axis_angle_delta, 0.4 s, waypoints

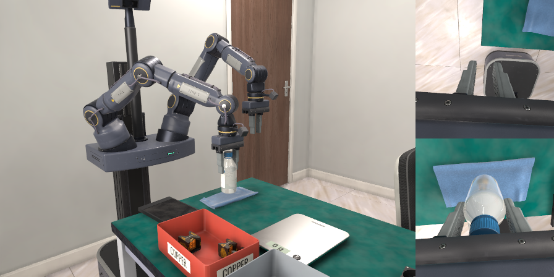R 579 58 111, 0 0 -100, -1 -100 0, 55. L 512 268 210, -1 0 -100, -2 -100 0, 24. Camera 1345 -614 431, -78 59 -20, 61 79 -3

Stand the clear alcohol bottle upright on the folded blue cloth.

right position: 0.0 0.0 -2.3; rotation: -0.01 -1.00 0.03 0.4; gripper: 7.9
left position: 0.0 0.0 0.0; rotation: 0.60 -0.51 0.61 0.1
